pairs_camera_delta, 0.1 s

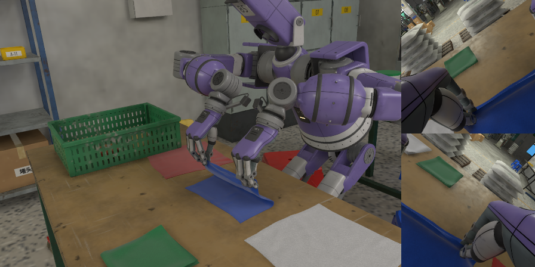R 13 74 996, 8 94 33, -81 26 -53, 0, tips 15 39 125, 20 53 126, 2 47 125, -13 47 122. L 114 114 856, 8 94 33, 81 -25 53, 0, tips 15 -39 124, 22 -52 126, 4 -49 125, -12 -47 122. Camera 471, -7 -94 -32

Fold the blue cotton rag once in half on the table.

R: position x=-19 y=+27 z=-5 rotation rx=-0.2 ry=+0.0 rz=+0.2 thumb thumb_x=+4 thumb_y=+31 thumb_z=-15 index index_x=-1 index_y=-21 index_z=-9 middle middle_x=+2 middle_y=-7 middle_z=-4 ring ring_x=+0 ring_y=+0 ring_z=+0 | L: position x=-17 y=+28 z=-6 rotation rx=-0.3 ry=-0.1 rz=+0.2 thumb thumb_x=+4 thumb_y=-29 thumb_z=-14 index index_x=-3 index_y=+19 index_z=-8 middle middle_x=+1 middle_y=+7 middle_z=-4 ring ring_x=+0 ring_y=+0 ring_z=+0
